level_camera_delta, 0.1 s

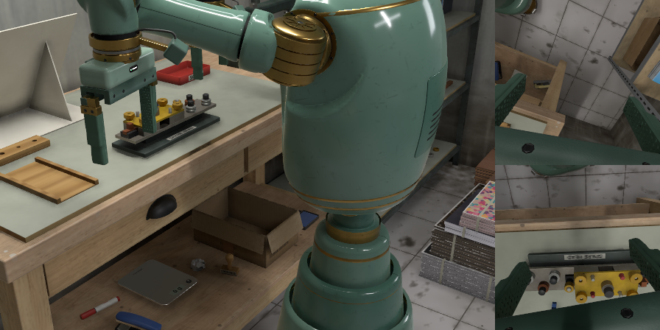R -86 432 1411, 0 100 0, -43 0 -90, 110. L -176 362 839, 0 100 0, -43 0 -90, 110. Base. Camera 638, 0 43 90, 100 1 0

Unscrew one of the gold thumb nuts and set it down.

R500500500 L500500500 B513495568
